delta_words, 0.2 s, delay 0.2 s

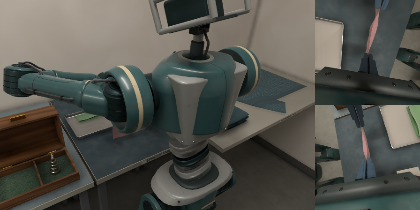R -40 601 926, -44 85 -29, -54 0 84, 2. L -150 605 857, 15 98 9, 53 0 -84, 2. Base. Camera 718, 2 51 86, 100 -5 0

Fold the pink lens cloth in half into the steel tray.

R left 56 down 4 near 5 tipaway 0 close 1 L left 56 down 2 near 9 tipaway 0 open 1 B500500500
